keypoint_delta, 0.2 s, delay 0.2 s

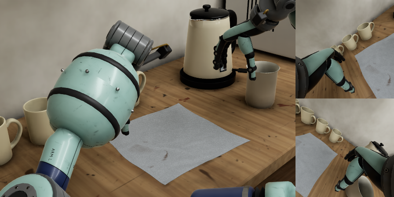R 198 369 885, 0 100 0, -66 0 75, 90, tips 15 -5 124, 21 98 126, 4 100 125, -12 100 122. L -97 399 708, 0 100 0, 66 0 -75, 89, tips 15 5 124, 21 -98 126, 4 -100 125, -12 -100 122. Camera 514, -2 45 89, 100 4 0

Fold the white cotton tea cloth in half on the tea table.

R465510493479501523522501476t500518500i500482500m500482500r500482500 L520506514477500525521499478t500482500i500518500m500518500r500518500
